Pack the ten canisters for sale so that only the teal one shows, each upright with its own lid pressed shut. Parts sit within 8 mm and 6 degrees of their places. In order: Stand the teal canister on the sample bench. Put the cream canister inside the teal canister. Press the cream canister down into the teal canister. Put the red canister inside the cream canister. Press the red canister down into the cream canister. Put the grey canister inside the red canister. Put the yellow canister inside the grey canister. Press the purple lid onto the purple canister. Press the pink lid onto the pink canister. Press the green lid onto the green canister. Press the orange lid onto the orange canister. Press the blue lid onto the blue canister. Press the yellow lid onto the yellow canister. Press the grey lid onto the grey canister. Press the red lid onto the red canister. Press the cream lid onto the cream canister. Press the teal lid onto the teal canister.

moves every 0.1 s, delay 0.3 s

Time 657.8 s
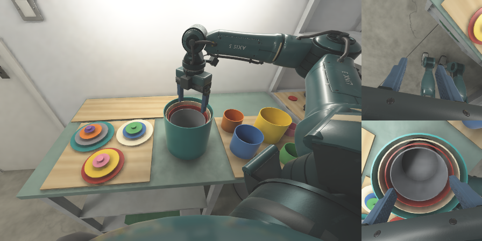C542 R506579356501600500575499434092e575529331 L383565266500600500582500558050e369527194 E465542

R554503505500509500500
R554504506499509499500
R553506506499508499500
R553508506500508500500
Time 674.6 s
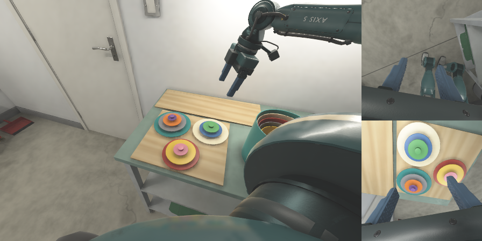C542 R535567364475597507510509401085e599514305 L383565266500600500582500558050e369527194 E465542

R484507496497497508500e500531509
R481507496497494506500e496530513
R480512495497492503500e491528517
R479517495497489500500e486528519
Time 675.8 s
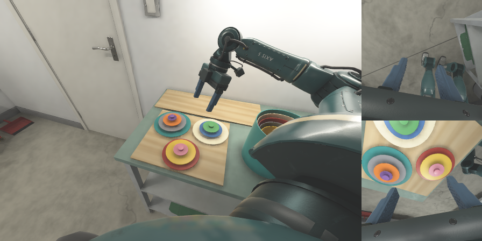C542 R513581359472595487543500410085e589546322 L383565266500600500582500558050e369527194 E465542

R485496500506490492500e479493513
R487495501506491492500e479492512
R489495502505492493500e482490510
R491495501505493494500e484491508
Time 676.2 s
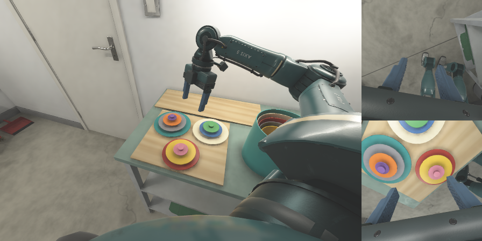C542 R505580358486599490559501420085e579545330 L383565266500600500582500558050e369527194 E465542

R493494501504495495500e488493506
R495495501503496496500e489494505
R496497501503498497500e493496504
R498498501502499498500e496497501
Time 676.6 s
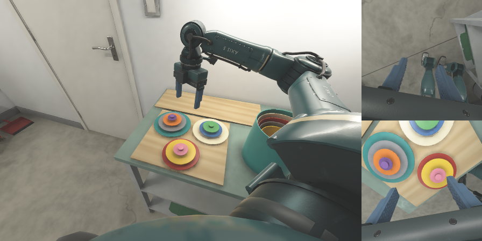C542 R500578359497600497568500427085e571542334 L383565266500600500582500558050e369527194 E465542

hold
R500500500
hold
hold
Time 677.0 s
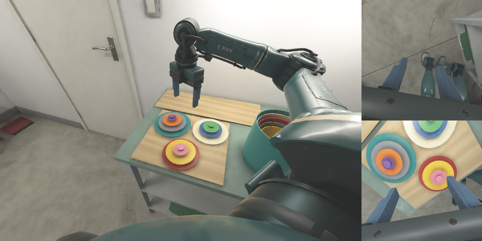C542 R499577359501600500570500429085e568540335 L383565266500600500582500558050e369527194 E465542

R496509508500498500460
R491519516500497500460
R485528522500497500460
R482531524500496501500
R482533526500495501500
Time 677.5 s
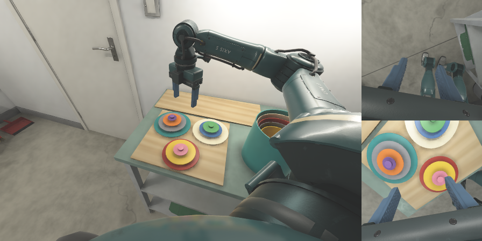C542 R498580361501600500571499430074e567540336 L383565266500600500582500558050e369527194 E465542

R483533527500495500500
R484532527501496500500
R485531526501496500500
R487525521501496501500
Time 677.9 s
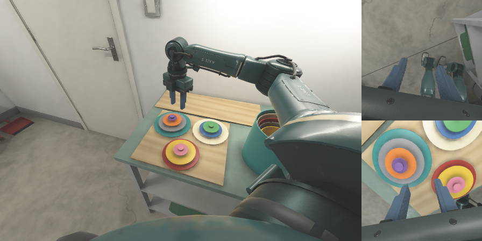C542 R491593371500600499575499434039e559545338 L383565266500600500582500558050e369527194 E465542

R490518515
R495509508501499500500
R498503503
hold
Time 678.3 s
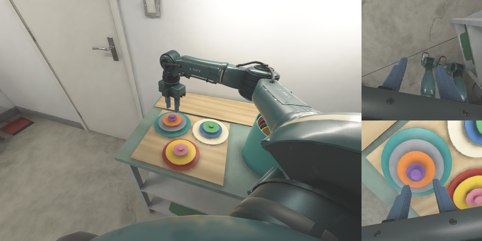C542 R485604381500600499579499439039e548549340 L383565266500600500582500558050e369527194 E465542

hold
R500511502
R500521503
R500526502
R499522502
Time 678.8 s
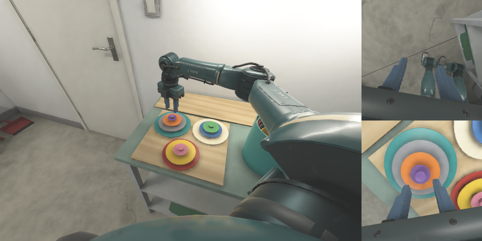C542 R484606382501600500579500439039e546550340 L383565266500600500582500558050e369527194 E465542

R500516501
R500510501
R500506501
hold
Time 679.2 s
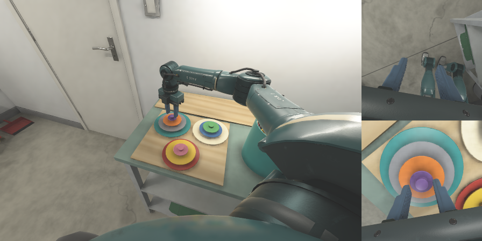C542 R484615383501600500579500439039e544554339 L383565266500600500582500558050e369527194 E465542

hold
R499499500500500500461
hold
hold
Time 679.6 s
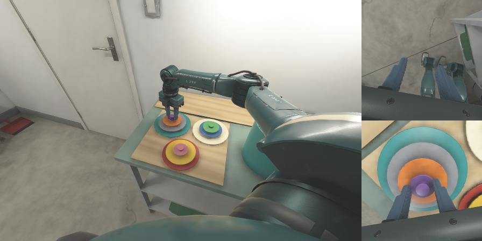C542 R484618384500600500579500439039e544555339 L383565266500600500582500558050e369527194 E465542

R500499500
hold
hold
hold
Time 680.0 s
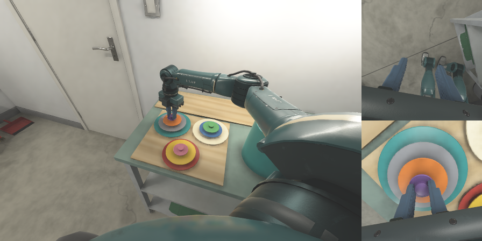C542 R484618384501600500579500439022e544555339 L383565266500600500582500558050e369527194 E465542

hold
R502489501
R507479502
R517479505500502500500
R529488506499505500500
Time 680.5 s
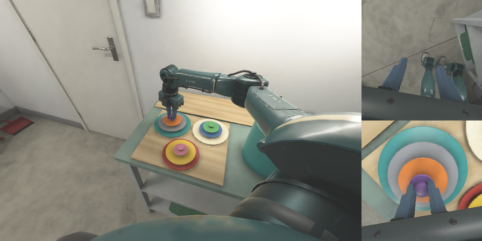C542 R484617384501600500579500439022e544555339 L383565266500600500582500558050e369527194 E465542

R539495508499507500500
R546500510500508500500
R550502511500508500500
R552503510500508500500
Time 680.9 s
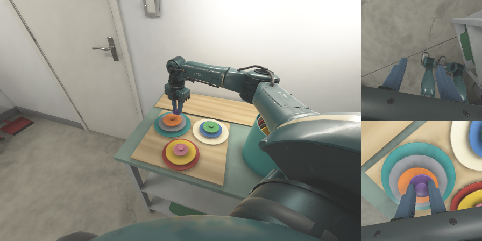C542 R492610386500600500576500435022e549552339 L383565266500600500582500558050e369527194 E465542

R553502509500508500500
R553501508500508500500
R553501510500509500500
R553502512500509500500
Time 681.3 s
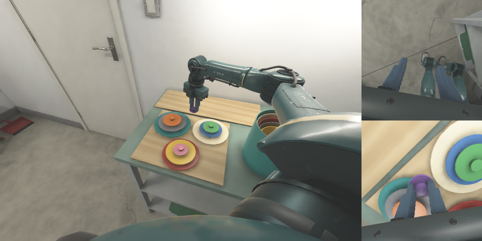C542 R516611391500600500567500426022e567550335 L383565266500600500582500558050e369527194 E465542

R553503512500508500500
R553503512500508499500
R553503511500508499500
R553503510500508500500
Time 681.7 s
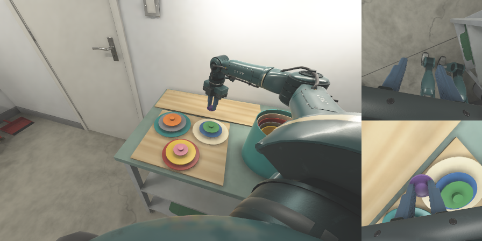C542 R536612395500600500558500419022e574550332 L383565266500600500582500558050e369527194 E465542

R553503510500508500500
R551503511501508500500
R541503510501507499500
R530503507500505499500
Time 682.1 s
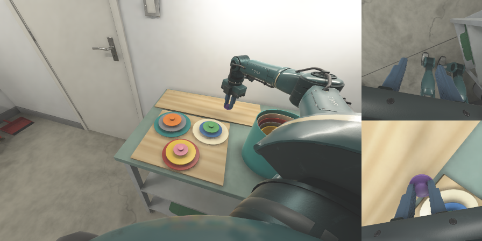C542 R559613400500600499548500412022e580549329 L383565266500600500582500558050e369527194 E465542

R515502503
hold
hold
hold
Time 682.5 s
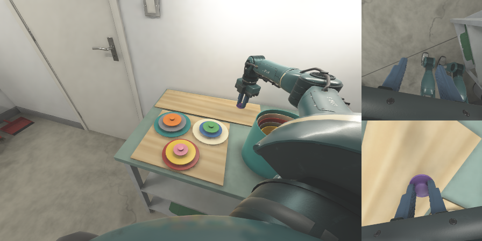C542 R574614403500600500540499409022e580549329 L383565266500600500582500558050e369527194 E465542

B499499497
B498495488
R501500500 B497489475
R502501501500500501500 B496483461
B494478449
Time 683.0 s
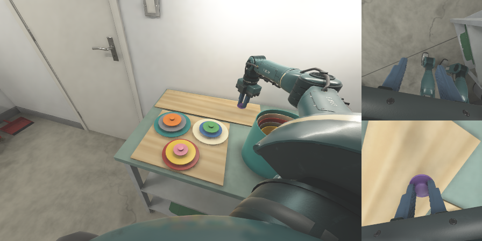C542 R575614403501600500541499409022e580550329 L383565266500600500582500558050e369527194 E465542

R500500500 B492474439
B491471432
B490468426
B490467422
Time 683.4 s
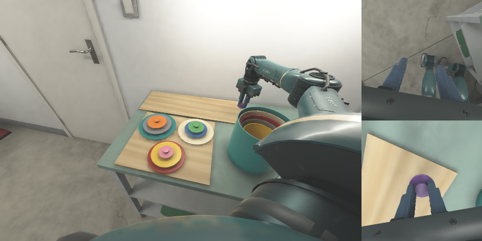C542 R575614403500600500541500409022e579550329 L384565266500600500582500558050e369527194 E465542

B489467422
B489468424
B490470428
B492473435
